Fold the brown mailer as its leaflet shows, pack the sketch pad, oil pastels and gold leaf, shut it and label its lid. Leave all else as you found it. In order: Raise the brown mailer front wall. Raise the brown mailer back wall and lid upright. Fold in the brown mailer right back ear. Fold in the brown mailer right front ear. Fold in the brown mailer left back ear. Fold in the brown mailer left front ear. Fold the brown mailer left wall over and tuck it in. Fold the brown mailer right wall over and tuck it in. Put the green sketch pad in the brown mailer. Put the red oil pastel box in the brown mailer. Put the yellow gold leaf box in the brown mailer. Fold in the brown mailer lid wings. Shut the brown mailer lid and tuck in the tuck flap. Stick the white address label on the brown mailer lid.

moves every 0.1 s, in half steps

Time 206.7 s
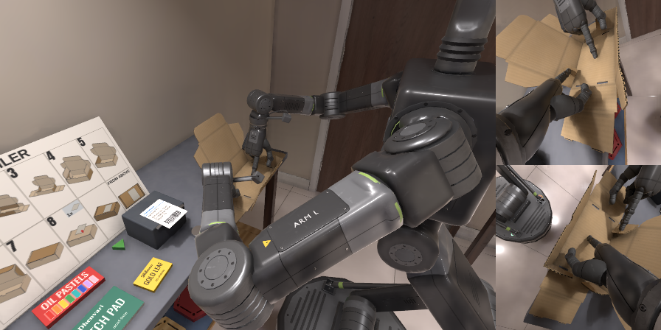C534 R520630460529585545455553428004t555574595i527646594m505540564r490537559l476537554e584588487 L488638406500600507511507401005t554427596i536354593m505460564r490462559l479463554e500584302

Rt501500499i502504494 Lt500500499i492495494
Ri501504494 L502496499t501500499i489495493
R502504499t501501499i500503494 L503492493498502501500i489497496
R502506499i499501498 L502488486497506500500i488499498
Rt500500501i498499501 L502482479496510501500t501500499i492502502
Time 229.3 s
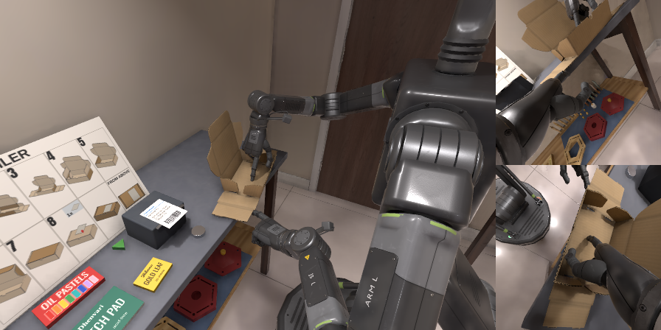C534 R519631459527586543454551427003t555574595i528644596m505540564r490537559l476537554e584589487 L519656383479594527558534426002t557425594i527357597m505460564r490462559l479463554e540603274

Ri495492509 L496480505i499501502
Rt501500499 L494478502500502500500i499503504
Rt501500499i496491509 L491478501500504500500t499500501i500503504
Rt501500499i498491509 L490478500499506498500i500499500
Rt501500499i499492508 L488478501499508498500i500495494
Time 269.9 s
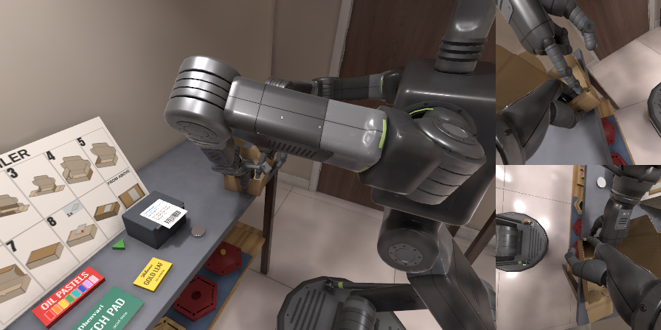C534 R531613432547584528428555458002t556574594i527643597m505540564r490537559l476537554e575574488 L505633420504599510469511406005t515460623i521440624m504440624r488440621l472440609e490532339

Rt501500499 Lr500500501
R500500500t499500500
R500502500t498500502 L500504497
R498504501 Lr500502499l500501500
R498506501t498500502
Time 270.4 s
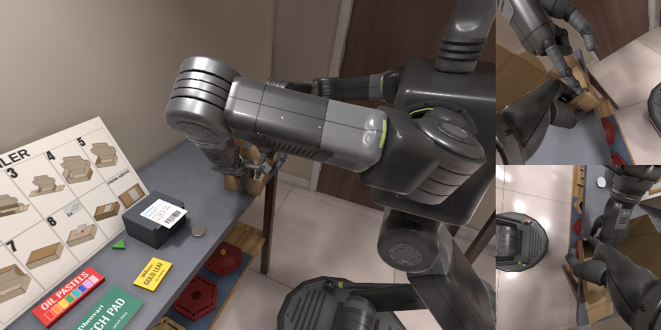C534 R531613432547584528428555457003t555574595i527643597m505540564r490537559l476537554e575574488 L505633420504599510469511406005t515460623i521440624m504440624r488440622l472440609e490532339

R498506501t499499501 L500506497
R500506500
R500504500
R502504499t500500499
R502506499t501501499
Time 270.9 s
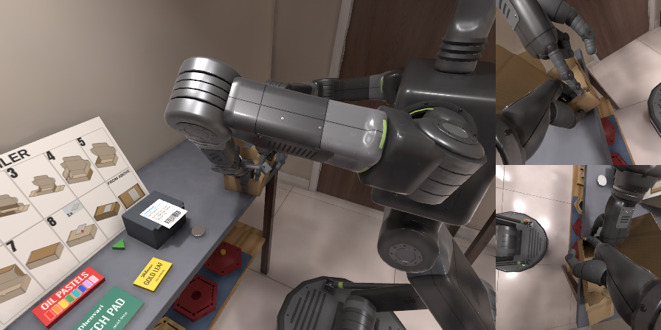C534 R531615433547584528428555457003t554573596i527643597m505540564r490537559l476537554e575575488 L505633420504599510469511406005t515460623i521440624m504440624r488440621l472440609e490532339

R502508499
R500508500t501501499i500501500 L500506497
R501510502t501500499i499501500
R503508500t501500499i498499501 L502506496
R503506500t501500499
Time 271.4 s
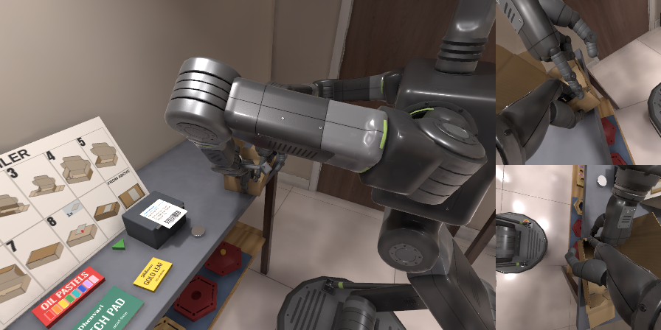C534 R530616432546585527427553457004t556574594i528645595m505540564r490537559l476537554e576576488 L505633420504599510469511406005t515460623i521440624m504440625r488440621l472440609e490532339

Rt501500499i497503495
hold
Rt501500499i497504494
Rt500500501i497504494
Rt498500502i498504494
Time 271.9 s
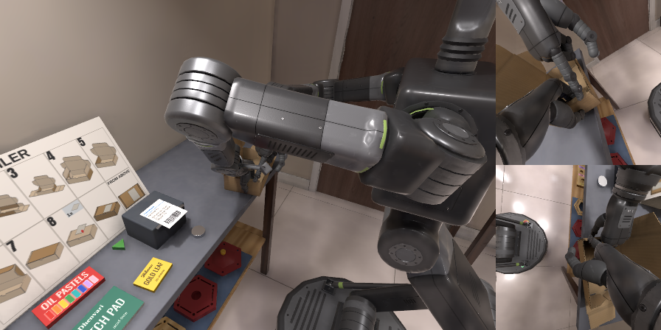C534 R531617432546585527427553457005t557574593i526647592m505540564r490537559l476537554e576576488 L505633419504599510469511406005t515460623i521440624m504440625r488440621l472440609e490532339

Ri499504494
Ri501503495
R502496499502502499500t499499501i502501498
R504492499501502502500i502497504
R504486499498502504500i501496506e504490509
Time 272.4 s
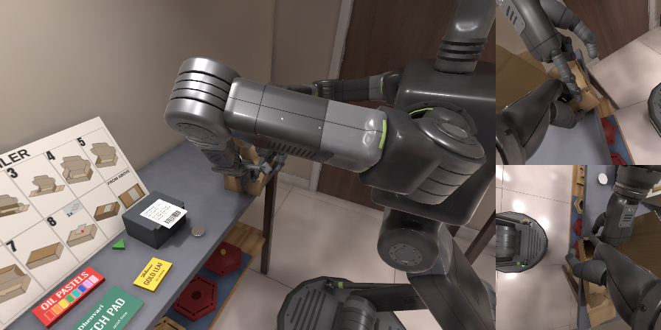C534 R531617432547584527427554458006t554573596i527649589m505540564r490537559l476537554e576576488 L505633419504599510469511406005t515460623i521440624m504440625r488440621l472440609e490532339

R506480501496504505500t500500499i500497504 L502506499t501493498m500503499r500501500l501502500
R506476501495504506500i499500500
R506474501496504508500t501501499
R506478501496502508500t501501499i500502498
R506484501497502507500
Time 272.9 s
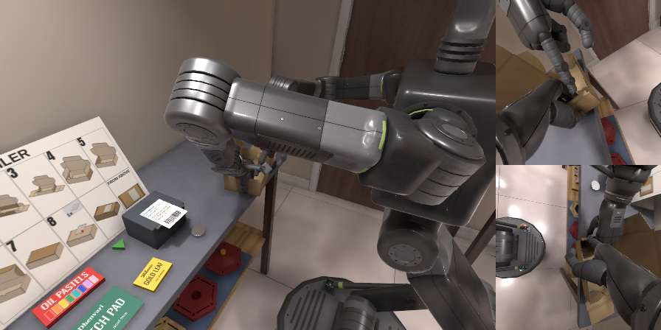C534 R532612433543587524424549458004t555574595i527646595m505540564r490537559l476537554e578574491 L505633420504599510469511406005t515460623i521441624m504440624r488440622l473440609e490532339

R503490500t501500499i500499500
Rt501500499i500498502
R500496500t501500499i500498503
Li500505499l499502499
hold
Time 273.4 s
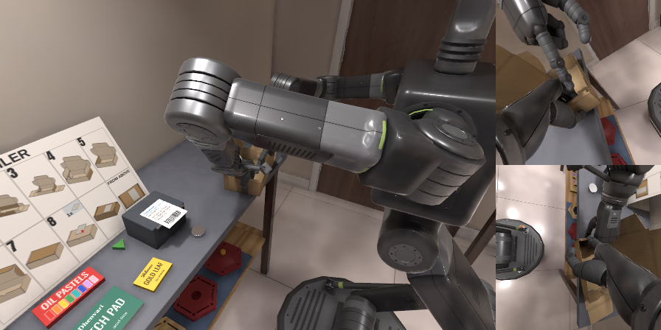C534 R532611433541588523422547458003t556574593i527644596m505540564r490537559l476537554e579573492 L505633420504599510469511406005t515461623i521441624m504440624r488440622l472441609e490532339

Rt498500502i499493507
Ri497490510
Ri497494506
Rt498499501i497495505
Rt499499501i498495505
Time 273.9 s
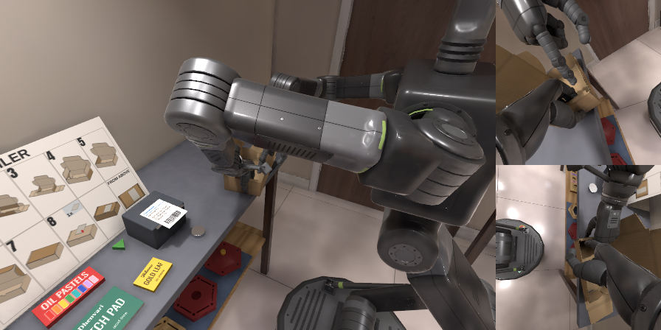C534 R532611433541588523422547458000t554574595i523635606m505540564r490537559l476537554e579573492 L505633420504599510469511406005t515461623i521441625m504441624r488440622l472441609e490532339

Ri499495505
Ri500493505
Rt501500499i500492506
Rt501501499
Ri499494504
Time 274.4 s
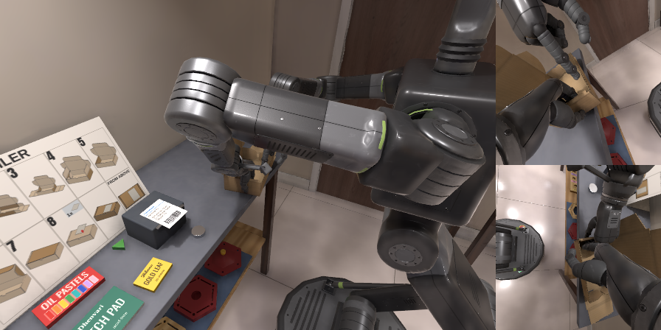C534 R532611433541588523422547458000t554573595i523624615m505540564r490537559l476537554e579573492 L505633420504599510469511406005t515461623i521441625m504441624r488440622l472441609e490532339

Rt501501499i499491505
Rt501500499i499490505
Rt501500499i500492504
Rt501500499i500494503
R502500499500502503500t501500499i500494503 Lt500492498l501502500
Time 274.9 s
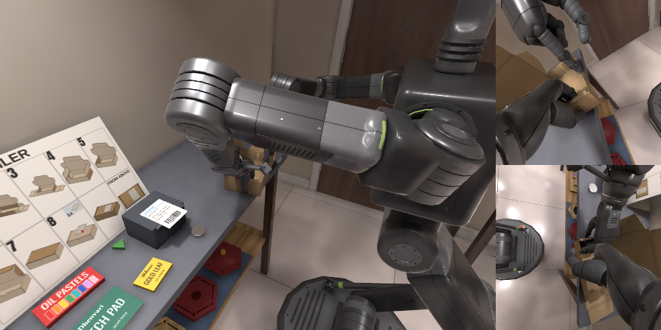C534 R532611433541588523422547458000t556574594i522612622m505540564r490537559l476537554e579574492 L505633420504599510469511406005t515461623i521441625m504441624r488440622l472441609e490532339

R503502498496502508500t501500499i499494503
R503504498492502513500t501500499
R503506498491504519500t500500501
R503508498489504523500t498500502
R505510496488506524500
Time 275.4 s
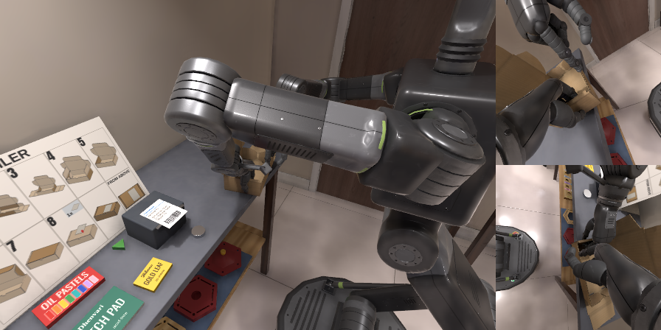C534 R532612432532593517417536458000t556574594i521606624m505540564r490537559l476537554e585576494 L505633420504599510469511406005t515461624i521441625m504441624r488440622l472441609e490532339

R504510495486504525500t498500502
R501512494489504525500t498499501
R497516492489504525500t499499501
R493520487488504524500
R491522484489502523500
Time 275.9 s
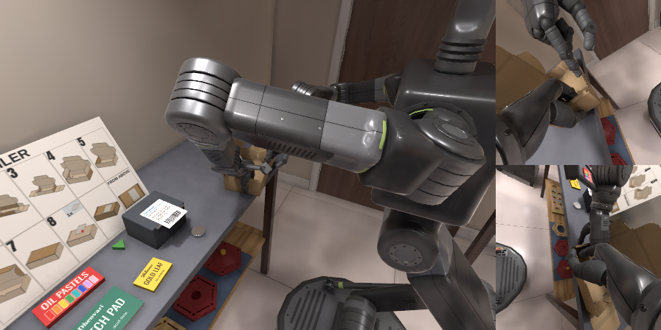C534 R531616430513599506410514458000t553573596i521606624m505540564r490537559l476537554e595582497 L505633420504599510469511406005t515461624i521441625m504441624r488440622l472441609e490532339

R487524482489502523500t501500499
R488520484491502521500
R492516486493502517500t501501499
R496510491495500511500t501501499
R498508494496500505500
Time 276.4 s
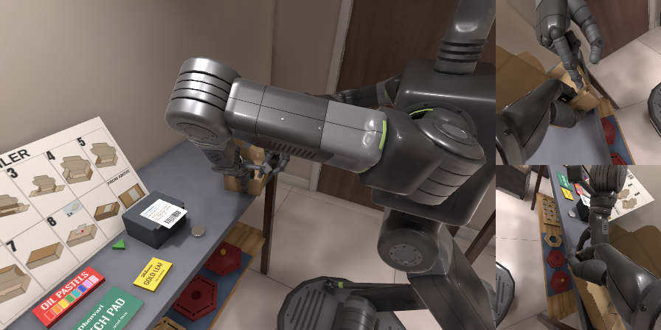C534 R528621427498600499409498459000t555574595i521606624m505540564r490537559l476537554e601587496 L505633420504599510469511406005t515461624i521441625m504441624r488440622l472441609e490533339

R499506498t501500499
R500508500t501500499
R501508502t501500499
R502508499t501500499
R502506499
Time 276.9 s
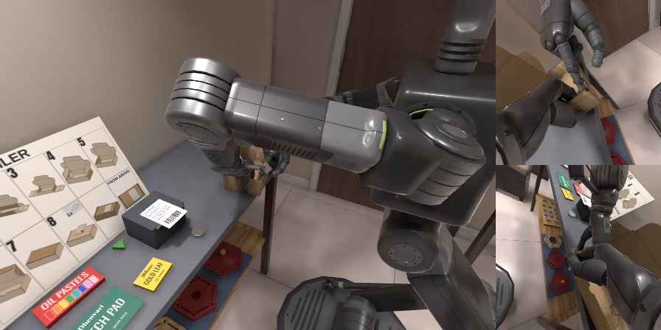C534 R527623427497600498409497459000t556574593i521606624m505540564r490537559l476537554e603588496 L505633420504599510469511406005t515461624i521441625m504441624r488440622l472441609e490532339

R500506500t500500501
R500508500t498500502i501498501
R500512500i501496502
R500512500t498500502i501494502
R501512502i501493502
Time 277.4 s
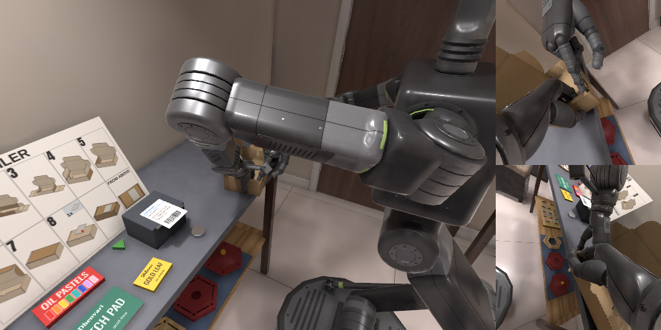C534 R527623427495600497409495459000t554574595i522606624m505540564r490537559l476537554e604589496 L505633419504599510469511405005t515461624i521441625m504441624r488441622l472442609e490533339

R501512502i500493502 L500504497
Ri499493502
Ri498493502
Rt501500499
Ri498493502 Lt501490497i500506499m501503499r500502499l500501500
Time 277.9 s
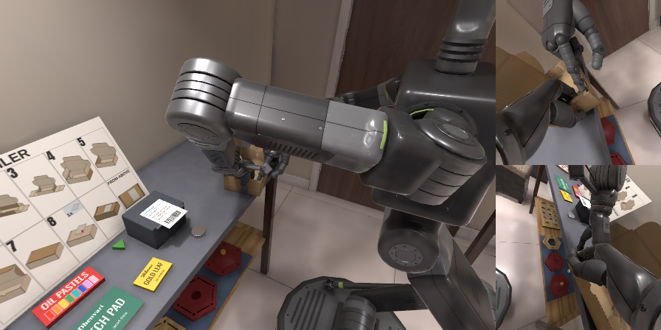C534 R527623427494600497409494459000t554574596i521605624m505540564r490537559l476537554e604589496 L505633419504599510469511405005t515461624i521441625m504441624r488441622l472442609e490533339

Rt501500499
Rt501500499
Rt501500499
Rt501500499i500493502
Rt501500499i501493502
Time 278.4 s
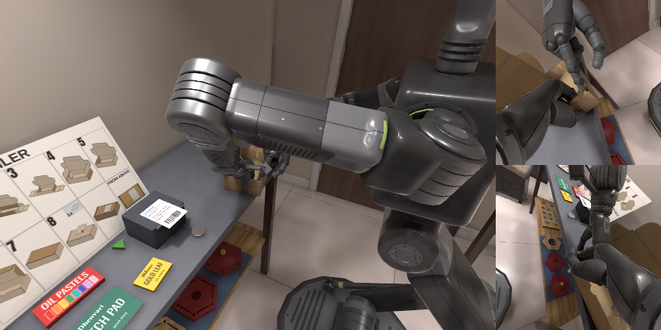C534 R527623427494600497409494458000t556574594i520604625m505540564r490537559l476537554e604589496 L505633419504599510469511405005t515460624i521440626m505441625r487441621l472441609e490533339

R501510502t501500499i502493502
R501506502t501500499
R503502500t500500501 Li500507497r500501500l501502499
R503498500t498500502
R503494498504500495500i500493502
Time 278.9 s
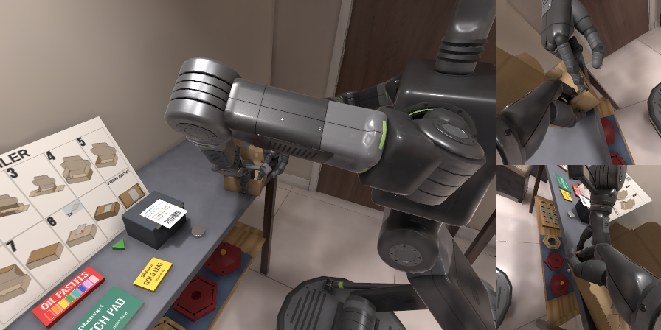C534 R527623427495600497409495459000t556574594i522604625m505540564r490537559l476537554e604589496 L505634419504599510469511405005t515460624i522441625m505441624r487441621l473442609e490533339

R503490498t498499501i499493502
R500488497t499499501i498494502
R498488497i498500500
R493490493i500507498
R491492491i501508498
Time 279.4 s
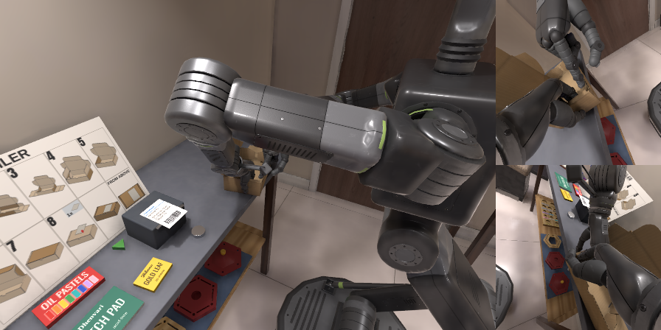C534 R526621427497600499409497459000t554573596i520600626m505540564r490537559l476537554e601588496 L504634419504599510469510405005t515461624i522441625m505441624r487441621l473442609e490533339

R491494491t501501499i501506498
R494496495
R498500497
R500502500t501500499
R502506499t501500499
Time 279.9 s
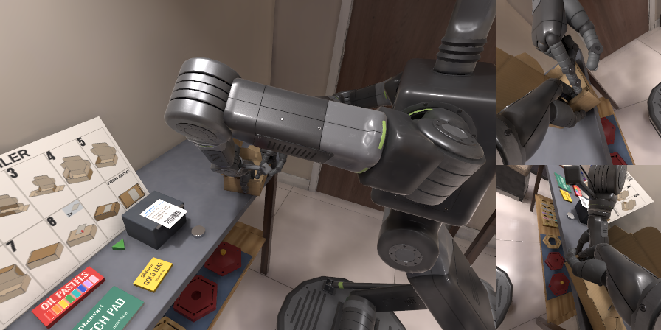C534 R525621426497600499409497459000t555574595i521603625m505540564r490537559l476537554e599588495 L504634419504599510469511405005t515461624i522441625m505441624r487441621l473442609e490533339

R503508500t501500499
R502510499t501500499
R503508500
R502508499i500503499
R503508500t498500502i500505498
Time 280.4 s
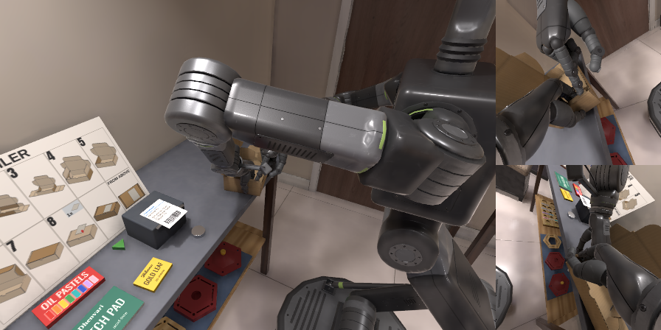C534 R525623426497600498409496459000t557574593i521604625m505540564r490537559l476537554e600589495 L505634419504599510469510405005t515461624i522441625m505441624r487441621l473442609e490533339

R500508500i500506498
hold
R500506500t498499501i501503499
Rt499499501i500498501
Ri500493503
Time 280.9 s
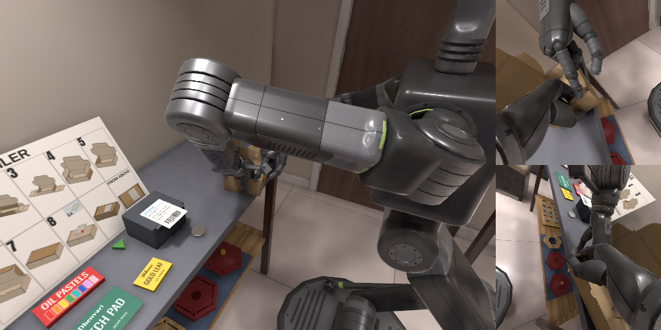C534 R525624426497600498409496459000t554573596i522610622m505540564r490537559l476537554e601590495 L505634419504599510469511405005t515461624i522441625m505441624r487441621l473442609e490533339

Rt501500500i499488504
Rt501501499i498487504
R503502500
Rt501500499i498491503
R504504502t501500499i499493502
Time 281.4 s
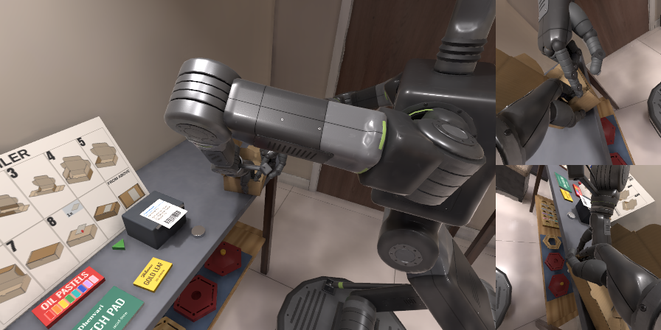C534 R525623425496600498409496459000t555574595i521607624m505540564r490537559l476537554e601590494 L505634419504599510469511405005t515460624i522440625m505441624r487441621l473442609e490533339

R504508502t501500499
R504510502i500492503
R504514502t501500499i500494502
Ri501495502
Rt501501499
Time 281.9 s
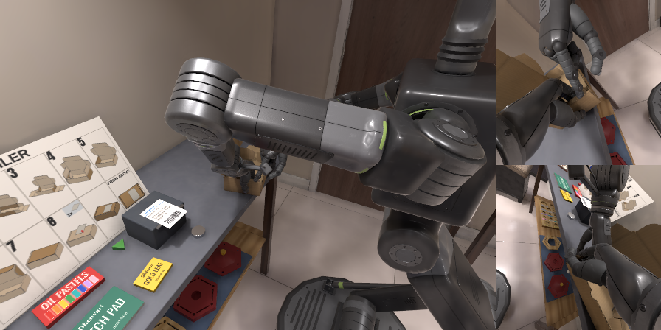C534 R524624425495600498409494459000t556574593i522607624m505540564r490537559l476537554e601590494 L505634419504599510469511405005t515460624i522440625m505441624r487441621l473442609e490533339

Rt500501500i500493502
R504512502t498500502i499492503 Lt501490496i499507498l500501500
Ri499493502
Rt498499502i499495502
Ri499493502
R504508502i499491503
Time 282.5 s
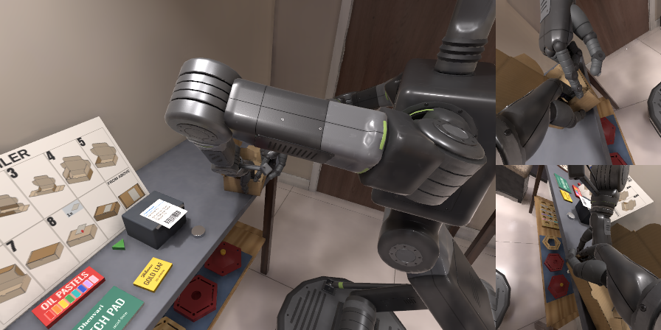C534 R525624425495600497409494459000t554574596i521608623m505540564r490537559l476537554e602590494 L505634419504599510469511405005t516460623i521440625m505441624r487441621l472442609e490533339

R504498502
R505486504i499492503
R507472510502498496500t501500499i499490503
R511462519502496496500
R513460535502490499500t501500499i500501500
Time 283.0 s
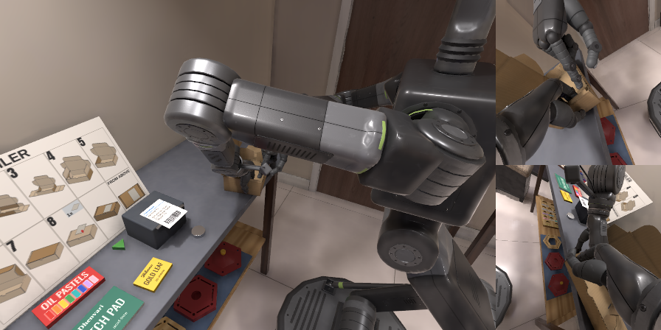C534 R526620427497600498410496458000t555574595i520596627m505540564r490537559l476537554e601587496 L505634419504599510469511405005t516460623i521440625m505441624r487441621l473442609e490533339

R515468548502484499500t501500499i501508498
R516476560500482500500i501509497e548452532
R515478561500480500500t501500499
R509480563500478500500
R500482564500474500500t501501499i500504499
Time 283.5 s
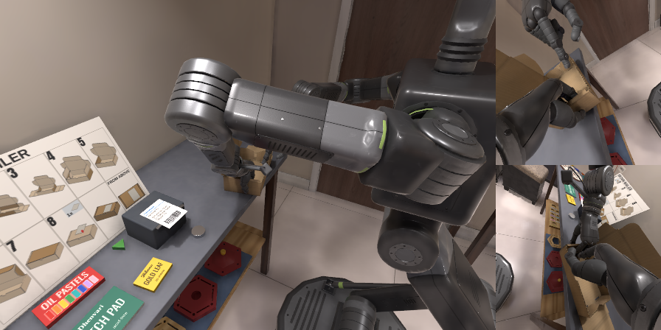C534 R529614440497600499417497445000t556574594i521601626m505540564r490537559l476537554e611577503 L505634419504599510469511405005t516460623i521440625m505441624r487441621l473442609e490533339

R494484566500472500500t501501499
R491486566500470500500t500500501
R491486566500470500500t498499502
R491486566500470500500
R491486566500470500500
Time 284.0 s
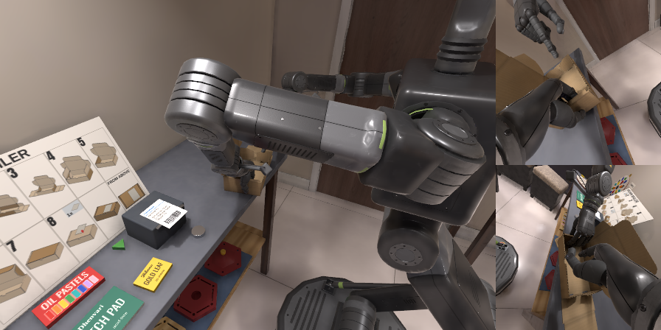C534 R527611456498600497432496427000t555574595i521604625m505540564r490537559l476537554e614573505 L505634419504599510469511405005t516460623i521440625m505441624r487441621l473442609e490533339

R491486563500472500500t499500501
R493488552500476500500
R494490539502482499500
R497494520
Rt501500499
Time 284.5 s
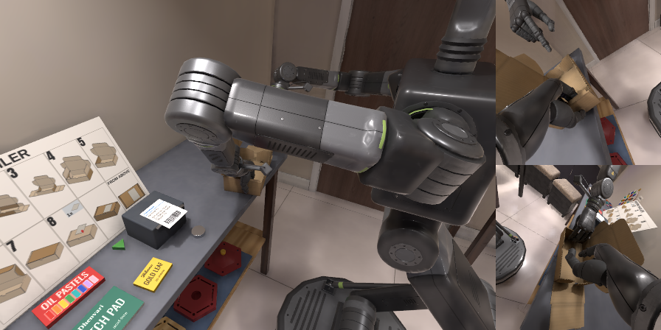C534 R525609468498600497446497416000t554574596i521604625m505540564r490537559l476537554e611572505 L505634419504599510469510405005t516460623i521440625m505441624r487441621l473442609e490533339

R502498499500500500500
Rt501500499
Rt501500499
R504498499
R508498501500504500500t501500499 L499502498500504500500
R517498503500508500500 L496502501500508500500
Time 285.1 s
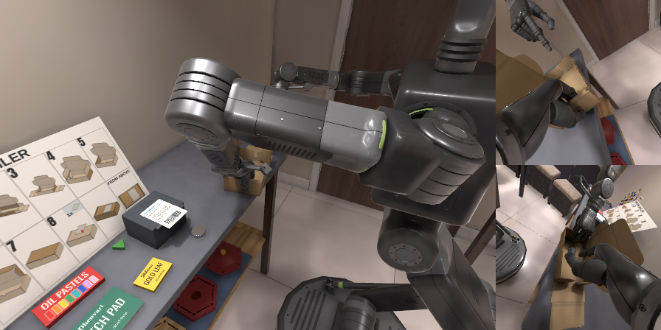C534 R525609468498600497446497416000t556574594i521604625m505540564r490537559l476537554e612572505 L505634419504599510469511405005t516460623i521440625m505441624r487441621l473442609e490533339

R522498504500510503500t501501499 L491502501501514502500
R527498503500512503500 L488502501501516502500
R528498504498514501500 L487502499500518500500
R528498504498514501500t498499502 L487500499500516500500t499490497r500501500
R530498503498514501500 L487500499500516500500
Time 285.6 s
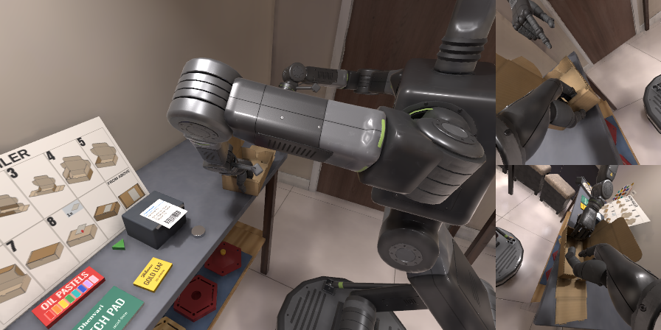C534 R531609470497600496437495422000t556575594i521604625m505540564r490537559l476537554e621570506 L502634420505599509457511410005t516460623i521440625m505441624r487442621l473443609e490533341

R530498503498512501500 L488500501501516502500
R530496503498512501500t499500501 L488500501500516500500e499514508
R528498504498514501500 L488500501500518500500
R526498506498514501500 L487500499500518500500
R526498506498512501500 L487500499501518502500e498518504
